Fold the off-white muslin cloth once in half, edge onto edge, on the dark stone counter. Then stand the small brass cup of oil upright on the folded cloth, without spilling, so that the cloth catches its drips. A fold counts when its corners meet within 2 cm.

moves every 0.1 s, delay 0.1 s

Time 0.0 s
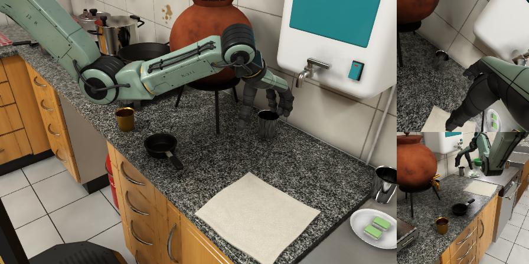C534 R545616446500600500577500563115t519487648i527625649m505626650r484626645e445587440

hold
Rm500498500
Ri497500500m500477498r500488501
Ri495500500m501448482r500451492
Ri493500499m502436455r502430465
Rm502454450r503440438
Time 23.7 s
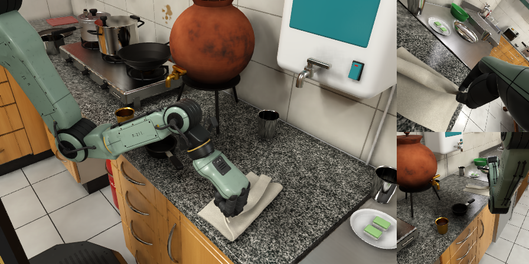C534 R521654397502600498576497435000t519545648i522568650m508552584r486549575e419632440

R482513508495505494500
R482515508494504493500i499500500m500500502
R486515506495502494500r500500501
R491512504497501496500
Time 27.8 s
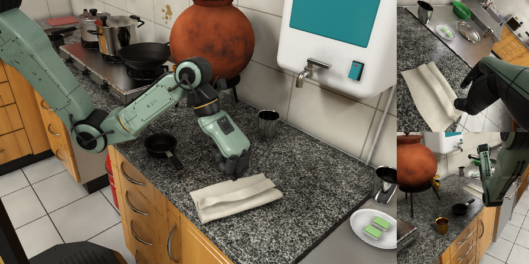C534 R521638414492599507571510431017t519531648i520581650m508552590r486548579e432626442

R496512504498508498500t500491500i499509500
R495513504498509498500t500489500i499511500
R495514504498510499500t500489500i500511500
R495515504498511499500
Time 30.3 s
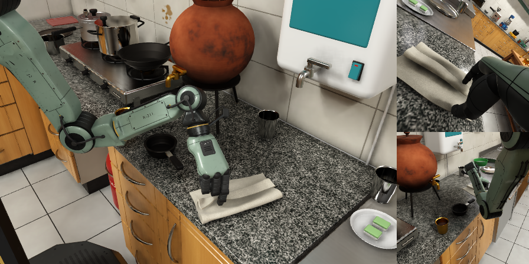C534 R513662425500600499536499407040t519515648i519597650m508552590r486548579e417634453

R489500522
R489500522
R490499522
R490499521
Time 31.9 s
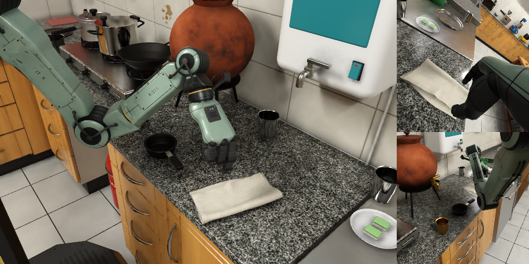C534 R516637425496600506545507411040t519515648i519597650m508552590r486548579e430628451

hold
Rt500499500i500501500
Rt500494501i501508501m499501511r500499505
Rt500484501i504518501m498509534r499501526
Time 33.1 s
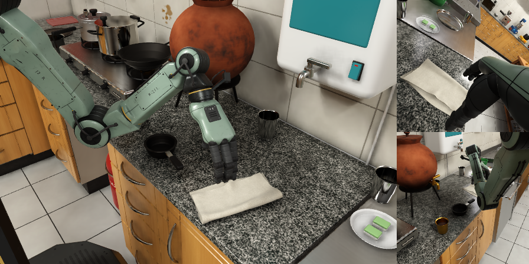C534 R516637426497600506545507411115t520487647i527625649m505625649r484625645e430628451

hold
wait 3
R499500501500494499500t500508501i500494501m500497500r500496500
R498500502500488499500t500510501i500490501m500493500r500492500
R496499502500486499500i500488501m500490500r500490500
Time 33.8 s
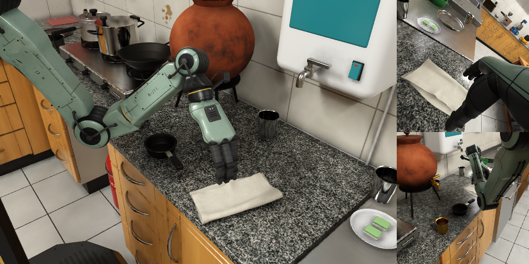C534 R516637426497600506551507414112t520491648i527621650m505624650r484624645e428629450

R496500502500484499500t499506500i500496500m500489500r500489500
R497500502500483499500t499505500i500496500m500495500r500494500
R497500502500483499500m500496500r500496500
R496500502500483499500t500504501i500499500m500499500
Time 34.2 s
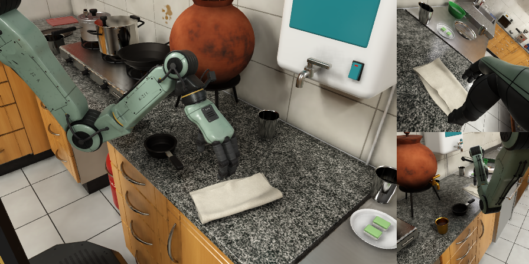C534 R514637427497600504571506430093t519500648i527612650m505613650r484612645e423631449

R496500502500483499500t501508501i500497500m500498500
R496500502500483499500t501500500i500501500m500501500
R497500502500484499500t500502500i500499500m500499500
R497500502500484499500t500496500i500501500m500499500
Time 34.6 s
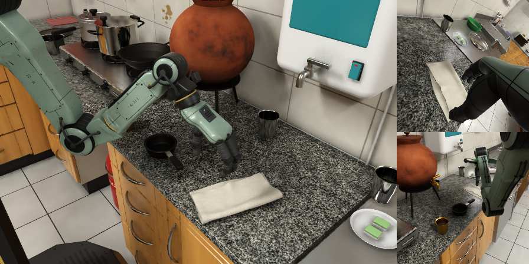C534 R513637428497600503587504451088t520504649i527611650m505612650r484611645e419633447

R496500503500483499500t500498500
R496500503500483499500
R497500502500483499500
R497500502500483499500
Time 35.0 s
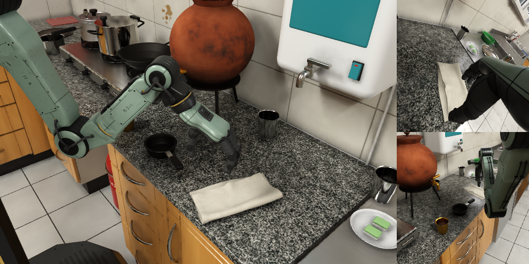C534 R511637429498600502597503476090t520502649i527611650m505611650r484611645e417633445

R496500502500484499500
R496500502500484499500
R496500502500483499500
R497500502500483500500
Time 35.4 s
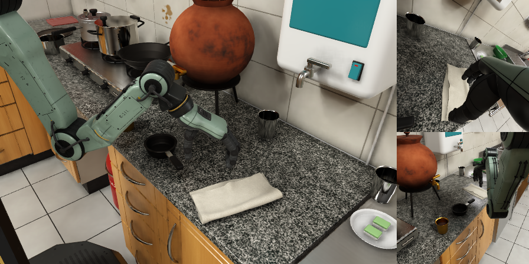C534 R509637430499600500600501505090t520502649i527611650m505611650r484611645e416634443

R497500502500484500500
R497500502500485499500
R497500502500487499500
R498500500500493500500
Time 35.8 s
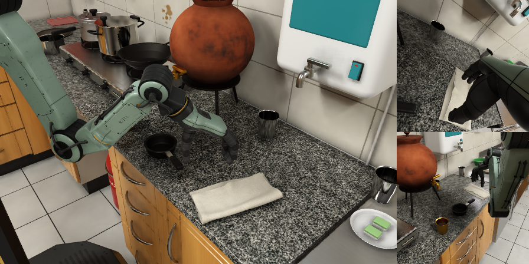C534 R508637431500600500596500529090t520502649i527611650m505611650r484611645e417633441

hold
hold
hold
R500500501
Re498498501
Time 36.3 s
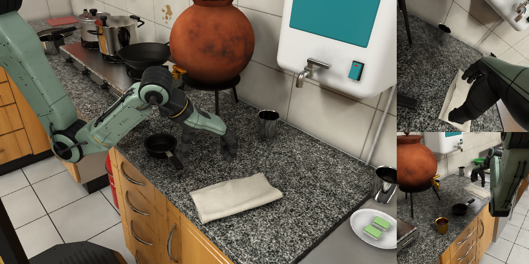C534 R508637431500600500595500530090t520502649i527611650m505611650r484611645e417633440

Re496495501
R500501500e494492502
Re492489503
Re491487503
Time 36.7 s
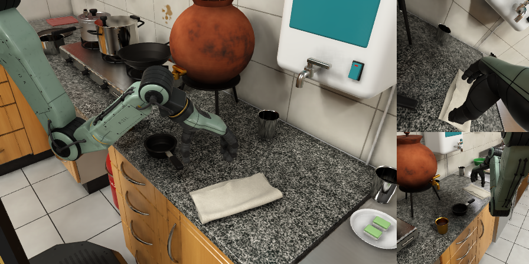C534 R508638431500600500595500530090t520502649i527611650m505611650r484611645e415629441

Re490486503
Re490485503
Re490484503
Re490483503
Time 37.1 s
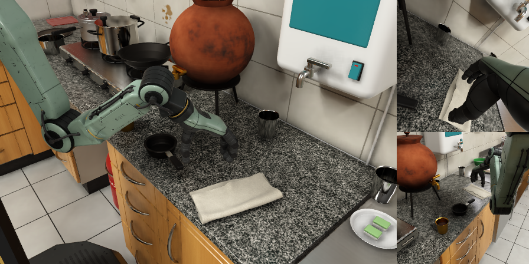C534 R508638431500600500595500530090t520502649i527611650m505611650r484611645e411623443

Re490483503
Re492484503
Re493486502
R500499500e494487502
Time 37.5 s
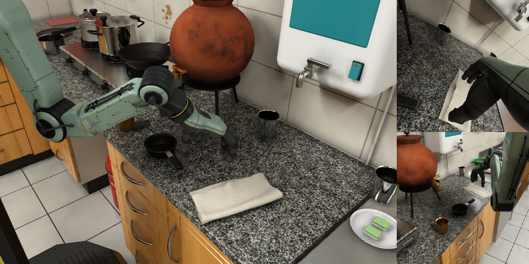C534 R508638431500600500595500530090t520502649i527611650m505611650r484611645e407615444

Re495489502
hold
Re498496501
hold
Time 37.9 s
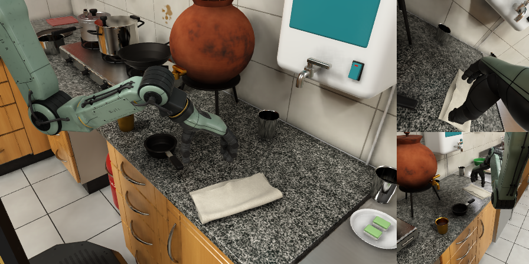C534 R508638431500600500595500530090t520502649i527611650m505611650r484611645e406612444

hold
hold
hold
R491499510500504500500
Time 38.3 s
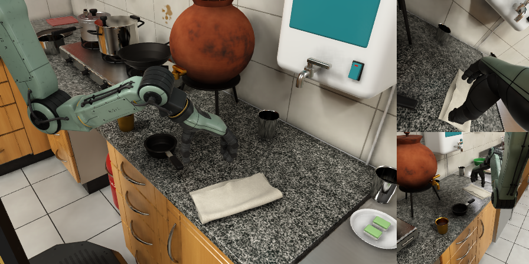C534 R508637431500600500595500530090t520502649i527611650m505611650r484611645e406612444

R481499521500509500500
R474499530500512500500
R469499537500514500500
R466499539500515500500
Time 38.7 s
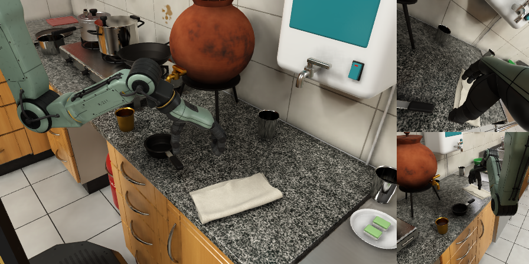C534 R497637444500600500599500512090t520502649i527611650m505611650r484611645e391614451

R466499539500516500500
R468500537500515500500
R471500534500513500500
R473500531501511501500
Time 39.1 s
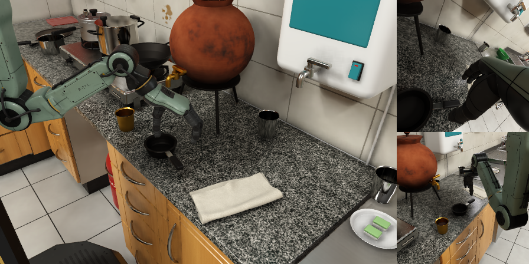C534 R483637460501600499599499489090t520502649i527611650m505611650r484611645e374614452

R474500530501510501500
R475500530501509501500
R474500531501506501500
R473501532501504501500
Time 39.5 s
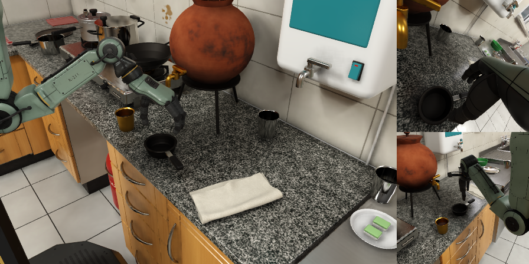C534 R472637474501600499597499475090t520502649i527611650m505611650r484611645e368614447

R473501533
R472501534500501501500
R472501534
R472501534
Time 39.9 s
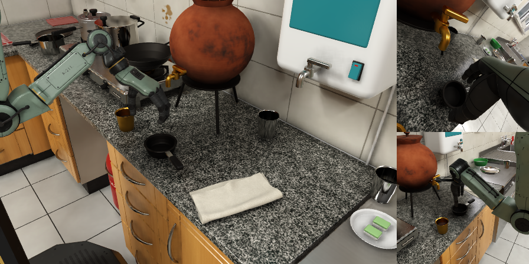C534 R459637489501600499596498472090t520502649i527611650m505611650r484611645e369613441

R471502534
R470504535
R469506535
R470506533
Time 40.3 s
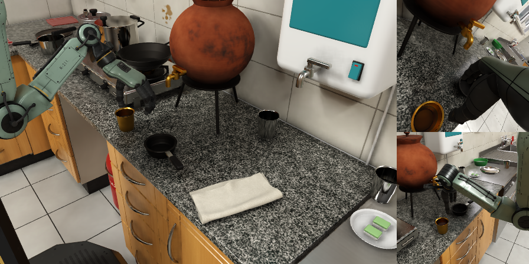C534 R444638506502600499596498472090t520502649i527611650m505611650r484611645e375614440

R475506528
R483504519
R492503509
hold
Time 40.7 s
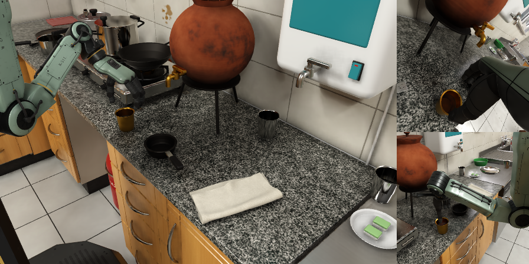C534 R438640513501600499596499473090t520502649i527611650m505611650r484611645e378614443

R500500500
hold
R499505501
R496515503
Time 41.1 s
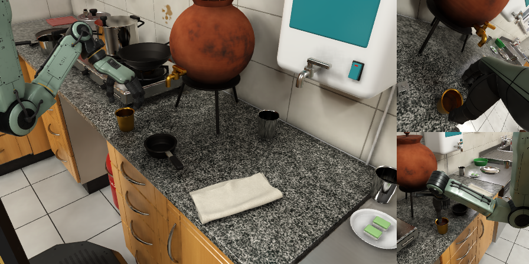C534 R438641513500600500596500473090t520502649i527611650m505611650r484611645e378614443

R494522503
R496525502
R499524501
R500522500
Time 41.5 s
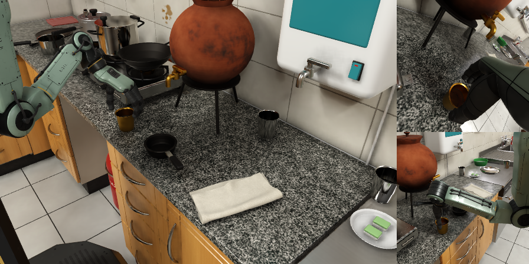C534 R436652515500600499596500473090t520502649i527611650m505611650r484611645e377614440

R500516499
R500507500501500500500
hold
hold
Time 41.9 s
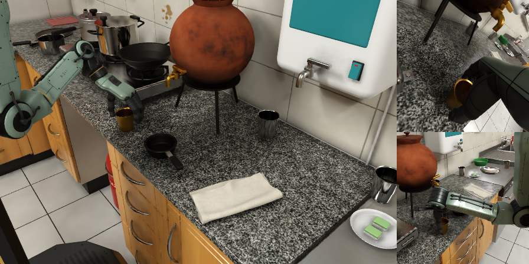C534 R436655514500600500596500473090t520502649i527611650m505611650r484611645e377614439

Rt500499500m500499500r500498500
Rt500503500i500497500m500495500r500494500
hold
Ri500496500m500495500r500494500
Rt500503500i500496500m500495500r500495500
Rm500495500r500495500
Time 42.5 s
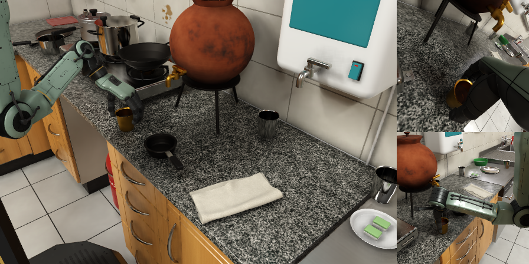C534 R436655514500600500596500473082t520505649i527607650m505606650r484604645e377614439

Rt500503500i500496500m500495500r500495500
Rt500503500i500496500m500495500r500495500
Rt500503500m500495500r500495500
Rt500503500i500496500m500495500r500495500
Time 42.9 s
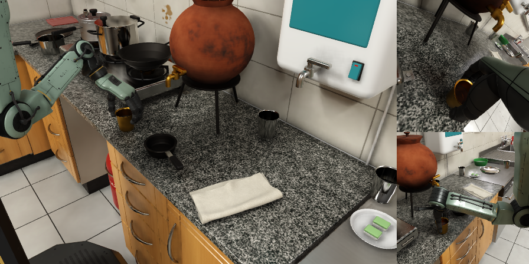C534 R436655514500600500596500473073t520508649i527602650m505599650r484598645e377614439

Rt500503500i501496500m500495500r500495500
Rt500504500i501496500m500495500r500495500
Rt500504500i500496500m500494500r500495500
Rt500504500i500495500m500498500r500495500
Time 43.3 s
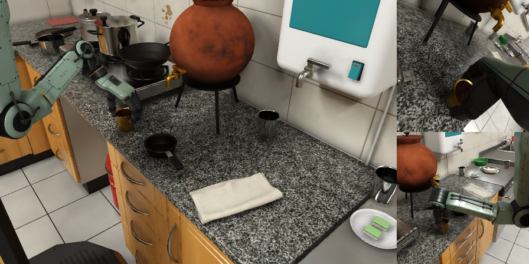C534 R436655514500600500596500473064t520512649i528598650m505593650r484592645e377614439

Rt500504500i500495500m500501500r500495500
Rt500505500i500495500r500495500
Rt500499500i500494500r500495500
Ri500494500r500495500
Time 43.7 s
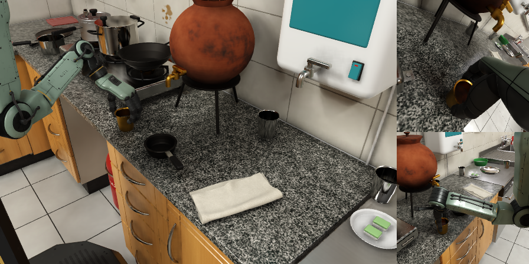C534 R436655515500600500596500473058t520515649i527592650m505593650r484585645e377614439

Rt500504499i500498499m500498499r500502500
Rt501515499i500497499m500496499
Rt501522497i500493498m500494498
Rt501521497i499490498
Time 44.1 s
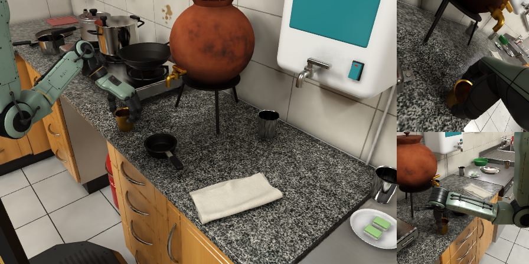C534 R436655515500600500596500473055t520517649i528591650m505592650r484586645e377614439

Rt501520497i499487498m500492499r500499500
Rr500498500
hold
hold
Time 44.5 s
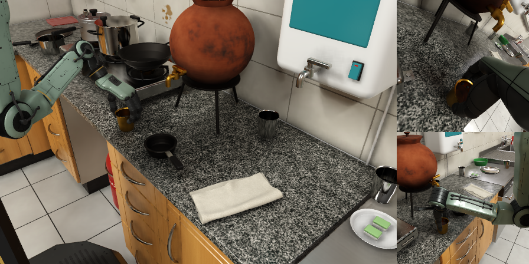C534 R436655514500600500596500473053t520519649i527590650m505592650r484585645e377614439

R500491500
R500482500
R501474499
R503468497
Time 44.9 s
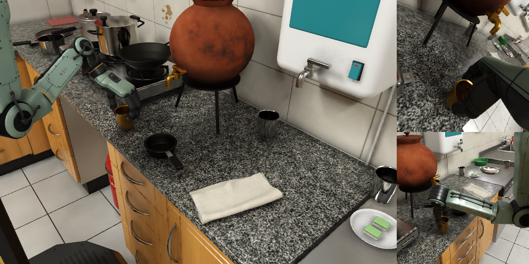C534 R436650514500600500596500473053t520518649i527590650m505592650r484585645e377614440

R509468491
R516474484
R524484475
R530493469
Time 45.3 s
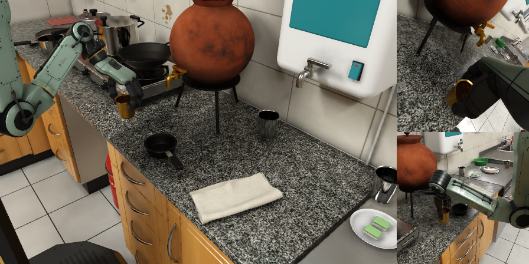C534 R442638509500600501596500473053t520518649i527590650m505592650r484585645e376614442

R531498467
R530500467
R530500467
R529500467
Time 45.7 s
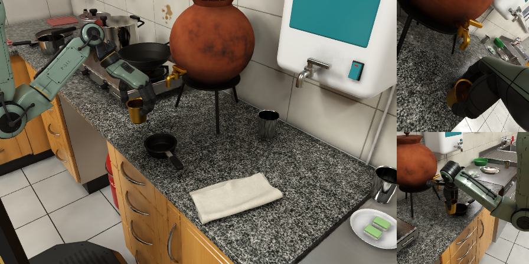C534 R455637494499600501596501473053t520519649i527590650m505592650r484585645e370613442

R528500467
R528500466
R529500467
R531500467
